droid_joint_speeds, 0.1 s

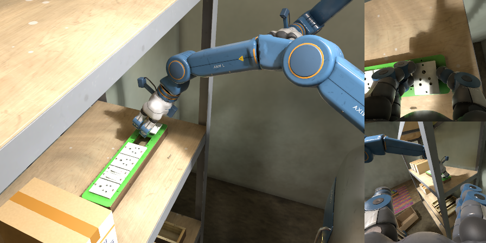R joints 49 30 2 102 60 88 -35, 428 -319 202, 42 90 -7, 85 -42 -32, 115, tips 0 -72 116, 15 70 117, -15 70 117. L joints -39 78 -46 54 17 39 97, 696 -32 58, 47 6 -88, -12 -98 -13, 36, tips 0 30 116, 15 -24 116, -15 -32 118. Torso joints 339. Camera 317 678 674, 29 -74 -61, -93 -36 0

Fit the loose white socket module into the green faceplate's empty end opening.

[0.00, 0.00, 0.00, 0.00, 0.00, 0.00, 0.00, 0.00, 0.000, 0.000, 0.000, 0.000, 0.000, 0.000, 0.000, 0.000, 0.000, -0.02, -0.01, 0.00, 0.01, 0.00, 0.01, 0.01, 0.82, 0.000, 0.037, 0.008, 0.000, 0.000, 0.000, -0.011, -0.039, 0.014, 0.000]
